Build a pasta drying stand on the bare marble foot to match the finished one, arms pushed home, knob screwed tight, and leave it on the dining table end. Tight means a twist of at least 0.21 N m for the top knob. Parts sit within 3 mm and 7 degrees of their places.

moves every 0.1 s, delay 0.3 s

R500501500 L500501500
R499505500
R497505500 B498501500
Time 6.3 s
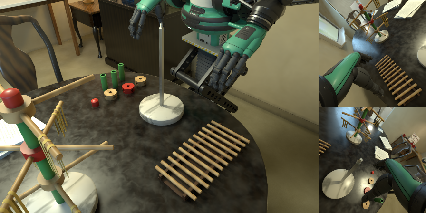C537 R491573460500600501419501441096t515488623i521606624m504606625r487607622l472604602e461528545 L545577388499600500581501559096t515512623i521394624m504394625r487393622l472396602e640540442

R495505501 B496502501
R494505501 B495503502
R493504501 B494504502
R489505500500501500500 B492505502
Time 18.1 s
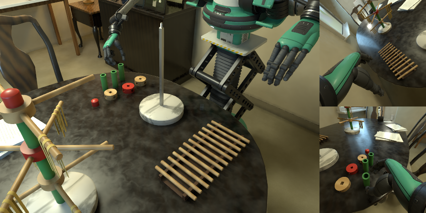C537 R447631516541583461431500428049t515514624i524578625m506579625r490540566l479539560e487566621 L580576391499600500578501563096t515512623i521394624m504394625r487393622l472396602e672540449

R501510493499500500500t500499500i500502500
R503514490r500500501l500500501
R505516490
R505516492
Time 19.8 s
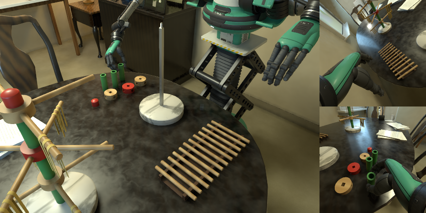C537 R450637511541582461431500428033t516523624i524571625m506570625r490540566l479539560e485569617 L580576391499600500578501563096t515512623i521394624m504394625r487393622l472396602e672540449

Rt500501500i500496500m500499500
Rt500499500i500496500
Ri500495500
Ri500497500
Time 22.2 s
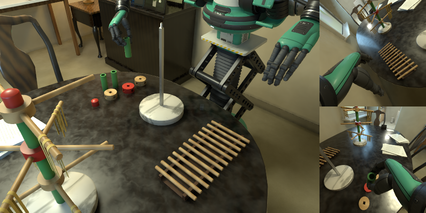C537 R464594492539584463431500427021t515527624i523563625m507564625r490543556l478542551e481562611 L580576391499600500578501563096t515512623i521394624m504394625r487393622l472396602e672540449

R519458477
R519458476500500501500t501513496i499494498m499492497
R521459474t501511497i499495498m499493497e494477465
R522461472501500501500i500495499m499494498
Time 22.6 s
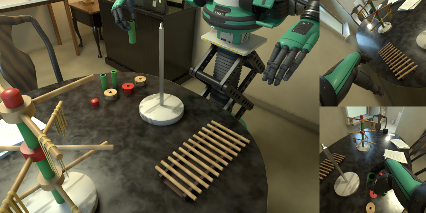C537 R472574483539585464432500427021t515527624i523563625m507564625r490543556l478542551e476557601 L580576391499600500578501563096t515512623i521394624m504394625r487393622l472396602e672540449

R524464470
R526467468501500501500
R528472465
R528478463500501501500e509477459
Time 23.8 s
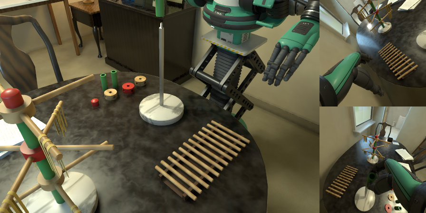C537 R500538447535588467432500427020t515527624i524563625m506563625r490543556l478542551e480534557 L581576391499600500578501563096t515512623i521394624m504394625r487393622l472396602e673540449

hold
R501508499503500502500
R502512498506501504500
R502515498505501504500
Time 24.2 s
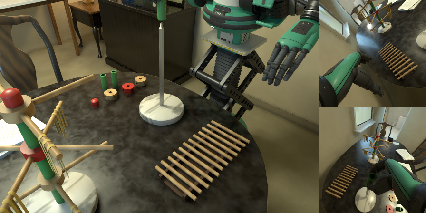C537 R501541445535588467432500427021t515527624i524563625m506563625r490543556l478542551e480535556 L580576391499600500578501563096t515512623i521394624m504394625r487393622l472396602e673540449

R501517499503500503500
R501519500
R500520501
R500522501
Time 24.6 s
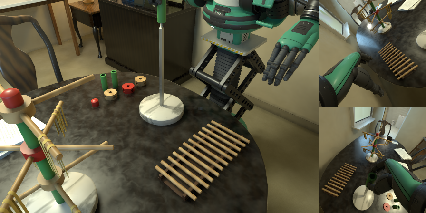C537 R502543445531591472431501427021t515527624i524563625m506563625r490543556l478542551e481533554 L581576391499600500578501563096t515512623i521394624m504394625r487393622l472396602e673540449

R500525500e497505504
R500534500t500510498
R500543500
R500549501
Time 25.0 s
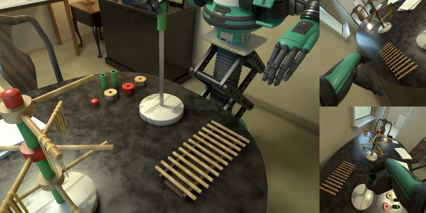C537 R502550445530592473432501427021t515527624i524563625m506563625r490543556l478542551e480536554 L580576391499600500578501563096t515512623i521394624m504394625r487393622l472396602e673540449

R499550501
R500550501e495519504
R500550500e496516504
R500550500
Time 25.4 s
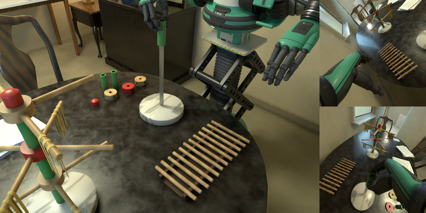C537 R502565445530592473432501427021t514527624i524563625m506563625r490543556l478542551e478542556 L580576391499600500578501563096t515512623i521394624m504394625r487393622l472396602e672540449

R500550501
R500550501
R500550501e499519500
R500550500e500518500
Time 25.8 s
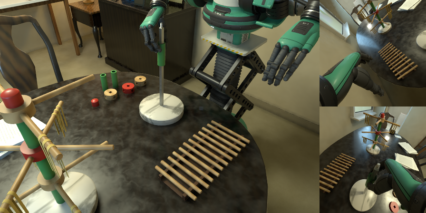C537 R502584445530592473432501427021t514527624i524563625m506563625r490543556l478542551e476550558 L581576391499600500578501563096t515512623i521394624m504394625r487393622l472396602e672540449

R500550500e501519499
R500551500e501521499
R500550501e502521498
R500545501
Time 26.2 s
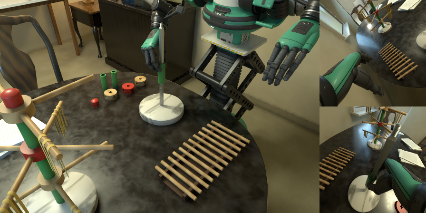C537 R502604445530591473432501427021t514527624i524563625m506563625r490543556l478542551e475558558 L580576391499600499578501563096t515512623i521394624m504394625r487393622l472396602e672540449

R500537500
R500529500
R501521500
R500513501
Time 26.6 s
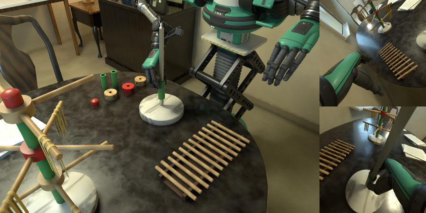C537 R502622445530591473432501427021t514527624i524563625m506563625r490543556l478542551e476567557 L580576391499600500578501563096t515512623i521394624m504394625r487393622l472396602e673540449

hold
hold
hold
Rt500506499i500497499m500497499
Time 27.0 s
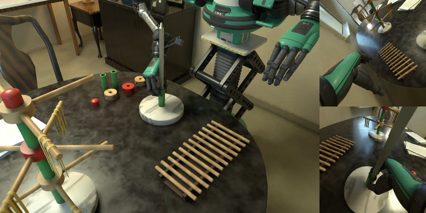C537 R502630445530591473432501427021t514527624i524563625m506563625r490543556l478542551e477571557 L580576391499600500578501563096t515512623i521394624m504394625r487393622l472396602e673540449

R499504500t500499500i500499500m500499500
Ri500501500m500501500
R500504500t500499500i500502500m500502500
Rt500499500i500503500m500503500
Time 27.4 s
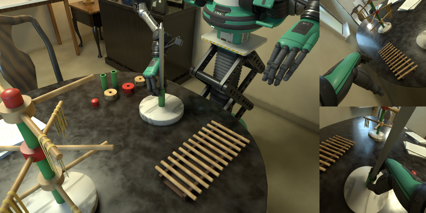C537 R502630445530591473432501427021t514527624i524563625m506563625r490543556l478542551e477571557 L580576391499600500578501563096t515512623i521394624m504394625r487393622l472396602e673540449

Rt500497500i500503500m500503500
Rt500492500i500509500m500509500r500499504l500499501
R500504500t501493500i500509500m500509500l501498505
R498499502r500497504l500499504
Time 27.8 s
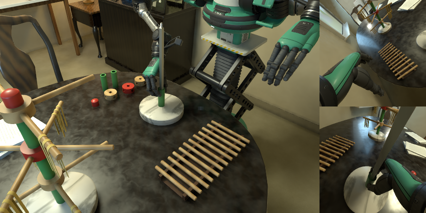C537 R502630445530591473432501427026t514525624i524565625m506566625r490543556l478542551e477571557 L580576391499600500578501563096t515512623i521394624m504394625r487393622l472396602e673540449

R496492504t500501500i500501500m501501500r500499505l500499503
R494485507500501500500t500496500i500505500m501505500r500499505l500500502e496488507
R493482508t500490500i500511500m500510500r500500504e495485510
R489485515499503499500t500485500i500516500m500515500l501500502e494488517
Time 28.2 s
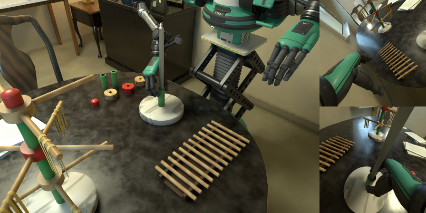C537 R501628445530591473432501427042t515518624i524574625m506575625r490540561l478540555e477571557 L580576391499600500578501563096t515512623i521394624m504394625r487393622l472396602e673540449

R486492525499506499500r500500501
R482500537499509499500r500500501l500500502
R480505545498510499500
R479512550498511498500e500502551
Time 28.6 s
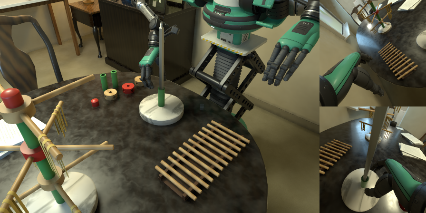C537 R497620450530591471429501430066t515507624i524588625m506587625r490540565l479540557e474566562 L581576391499600500578501563096t515512623i521394624m504394625r487393622l472396602e672540449

R479518551498512498500e504503551
R481524550498512498500l501499501e507505550
R483530548498512498500
R484531547498512499500
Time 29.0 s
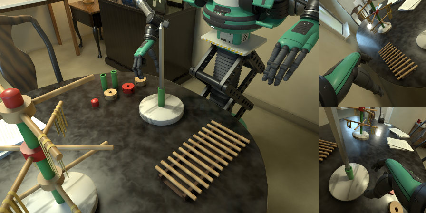C537 R488621469527590464419501441073t515503624i524591625m506591625r490540566l478540559e473566581 L580576391499600500578501563096t515512623i521394624m504394625r487393622l472396602e672540449

R484531547498512499500
R485529544498512499500
R486525538498510499500
R489520530499508499500
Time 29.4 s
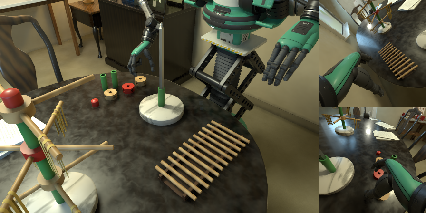C537 R480631489521588457410501457073t515503624i524591625m506591625r490540566l479539560e477569601 L580576391499600500578501563096t515512623i521394624m504394625r487393622l472396602e672540449

R492517522500505500500
R496512512500503500500
hold
R500505501
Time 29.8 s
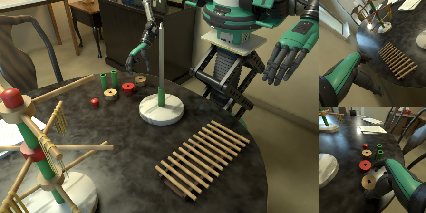C537 R475639504516586452405501470073t515503624i524591625m506591625r490540566l479539560e484570614 L581576391499600500578501563096t515512623i521394624m504394625r487393622l472396602e672540449

R500505500
hold
R501509497
R502515494
R502519493
R502520492e494506487
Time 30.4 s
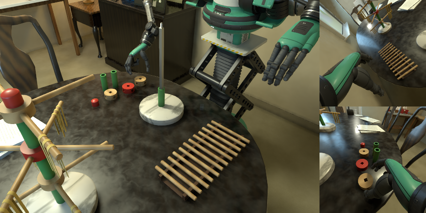C537 R474640506515586452404501471073t515503624i524591625m506591625r490540566l479539560e485570617 L580576391499600500578501563096t515512623i521394624m504394625r487393622l472396602e672540449

R502519492
R502518493
R502514496
R500508498
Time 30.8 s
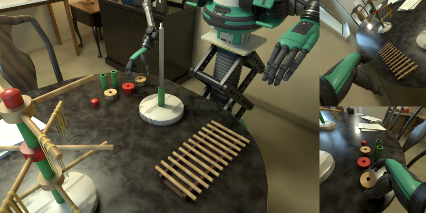C537 R475645503516586452404501471073t515503624i524591625m506591625r490540566l479539560e483572612 L580576391499600500578501563096t515512623i521394624m504394625r487393622l472396602e672540449

R500505499
Rt500501500i500497500m500499500
Rt500505500i500493500m500495500
hold
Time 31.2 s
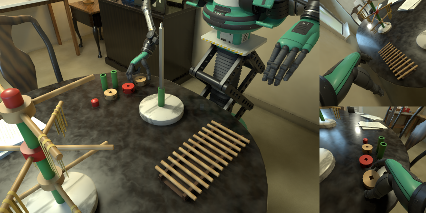C537 R475649501516586452404501471073t515503624i524591625m506591625r490540566l479539560e482574609 L580576391499600500578501563096t515512623i521394624m504394625r487393622l472396602e672540449

Rt500505500i500494500m500495500
Rt500505500i500494500m500495500
Rt500505500i500494500m500495500
Rt500505500i500495500m500495500
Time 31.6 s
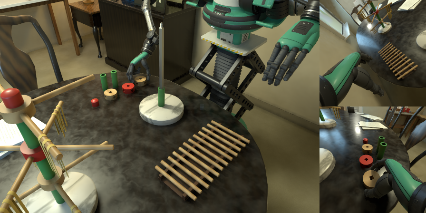C537 R475649501515586452404501471063t515507624i524584625m506586625r490540566l479539560e482574609 L580576391499600500578501563096t515512623i521394624m504394625r487393622l472396602e672540449

Rt500499500i500500501m500495500
Rt500499500m500495500
Rt500506500i499497500m500499500l500500499
Rt501515499i499494499m500497499r500500497l500500498
Rt501521498i499491499m500494499l501500497
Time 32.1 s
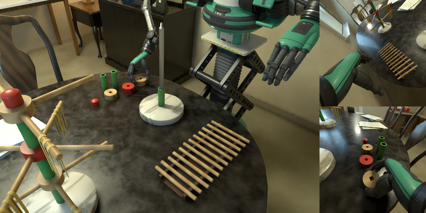C537 R475649501515586452404501471055t515510624i524580626m506580625r490540566l479539560e482574609 L580576391499600500578501563096t515512623i521394624m504394625r487393622l472396602e672540449

Rt501518498m500492498r500500497
Rt501518498i499490499m500490498r500500497l501501497
Rr500500497
Rr500500497l500500498
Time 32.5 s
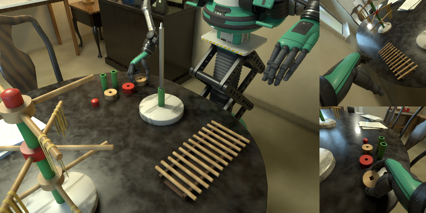C537 R475649501515586452404501471052t515513624i524579626m506580625r490540563l479539557e482574609 L580576391499600500578501563096t515512623i521394624m504394625r487393622l472396602e672540449

R500498500r500500497l500500498
R500489500500501500500
R503477495m500491498r500501497l500501498
R507468489500502500500
R510461483500502501500
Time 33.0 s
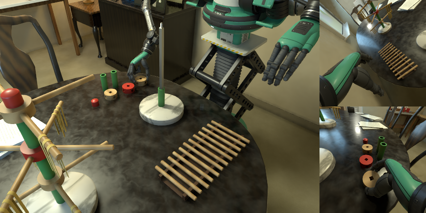C537 R475648501516586452404501471052t515512625i524578626m506579625r490540560l479539554e482574609 L580576391499600500578501563096t515512623i521394624m504394625r487393622l472396602e672540449

R512457480500502500500r499501499l500501499e491489485
R512455479500502500500e489485481
R512454479500502500500
R512454479r500502499l500501499
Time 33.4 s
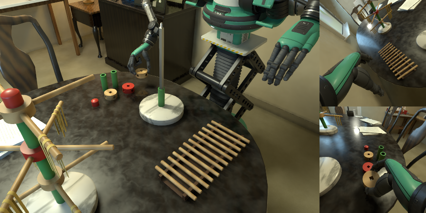C537 R478634497514586451403501474052t515512625i524578626m506579625r490541557l479540552e481571609 L580576391499600499578501563096t515512623i521394624m504394625r487393622l472396602e672540449

R511454480500501500500
R510454480500501500500
R510454481500502500500e493481472
R509453481e494479472
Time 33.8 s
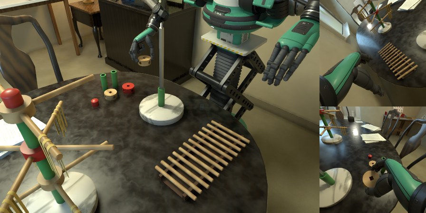C537 R483612488512586451403501476052t515512625i524578626m506579625r490542556l478542551e476565600 L580576391499600500578501563096t515512623i521394624m504394625r487393622l472396602e672540449

R509452480500501500500e496477470
R509454480500501500500e498477469
R509453479500502500500e500475468
R510455477500502500500e502476466
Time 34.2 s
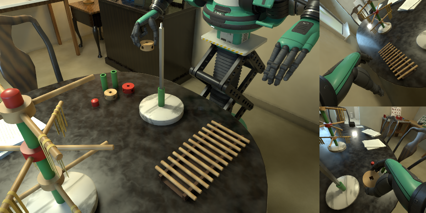C537 R486594481511586451402500479052t515512625i524578626m506579625r490543556l478542551e473558589 L580576391499600499578501563096t515512623i521394624m504394625r487393622l472396602e673540449

R511456475500502500500e505477463
R512460471500502500500e509475460
R514463467499502500500
R515473464499503500500
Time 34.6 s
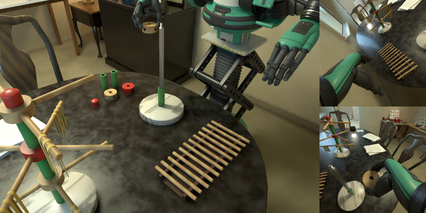C537 R491569471510587451402501481052t515512625i524578626m506579625r490543556l478542551e473548575 L580576391499600499578501563096t515512623i521394624m504394625r487393622l472396602e672540449

R516482463499503500500
R515494467500503500500
R512503474
R507510483499502501500
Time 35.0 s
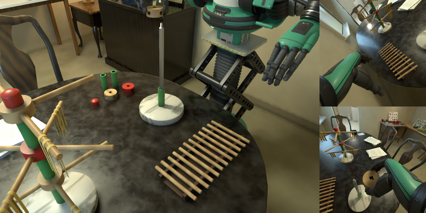C537 R497552458509587451401501484052t515512625i524578626m506579625r490543556l478542551e478538557 L580576391499600499578501563096t515512623i521394624m504394625r487393622l472396602e672541449

R503514491e504500492
R501513496e501500498
hold
hold
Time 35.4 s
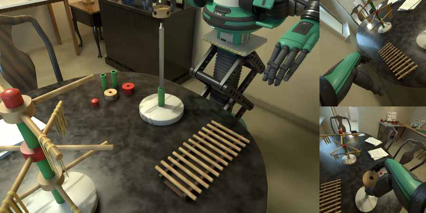C537 R502550446507587451401501488052t515512625i524578626m506579625r490543556l478542551e484536545 L581576391499600500578501563096t515512623i521394624m504394625r487393622l472396602e672541449

hold
R500509500501501499500
R500513500502502499500
R500517499502502499500
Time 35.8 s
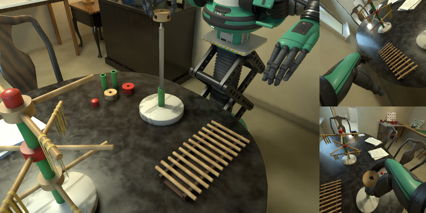C537 R502553445506587450401500488052t515512625i524578626m506579625r490543556l478542551e484536545 L580576391499600500578501563096t515512623i521394624m504394625r487393622l472396602e672540449

R500518499501501500500
R500519500
R500519501
R500522501
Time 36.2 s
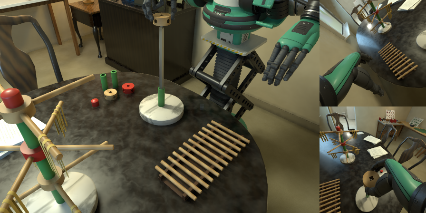C537 R502557445506588452400502491052t515512625i524578626m506579625r490543556l478542551e484537544 L580576391499600500578501563096t515512623i521394624m504394625r487393622l472396602e672540449

R500528500
R500536500e496511502
R500543500e496515501
R500547500e496517501
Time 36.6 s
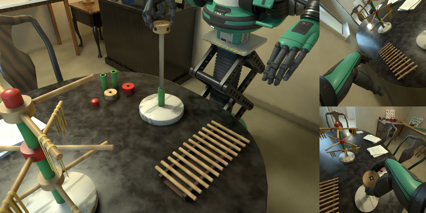C537 R502563445506588452400501491052t515512625i524578626m506579625r490543556l478542551e483540544 L580576391499600499578501563096t515512623i521394624m504394625r487393622l472396602e672540449

R500548500e496519501
R500548500e497519500
R501549500e497519501
R500548500e499519499
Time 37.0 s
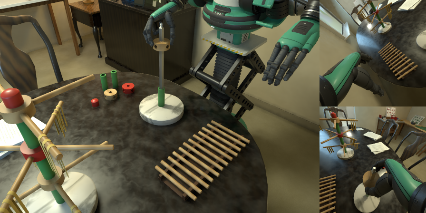C537 R502580445506588452400501491052t515512625i524578626m506579625r490543556l478542551e481546544 L580576391499600500578501563096t515512623i521394624m504394625r487393622l472396602e673540449

R500548501e500519499
R501549501e500520499
R500547500e501519498
R500542500e501517498
